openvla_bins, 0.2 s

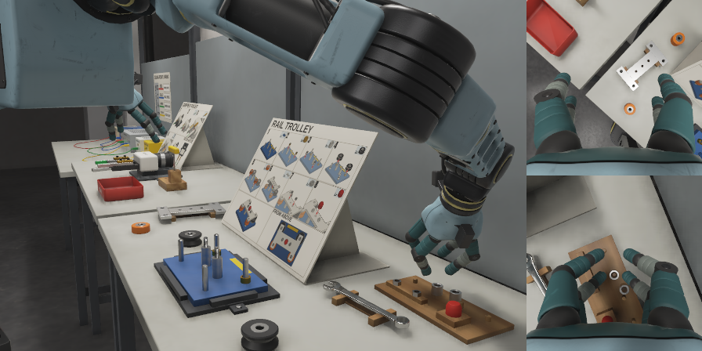R 287 141 786, -2 75 66, 100 -1 5, 24, tips 19 -20 131, 19 20 131, -19 20 131, -19 -20 131. L -322 -109 1202, 18 78 60, 93 7 -37, 112, tips 19 66 131, 19 -66 131, -19 -66 131, -19 66 131. Base. Camera 353, 0 -98 -19

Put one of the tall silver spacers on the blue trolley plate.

128 135 129 128 128 128 55 128 128 128 128 128 128 128 128 128 128 128 128 128 128 128 128 128 128 255 128 128 128 128 128 128 128 128 128 128 128 128 128 128 128
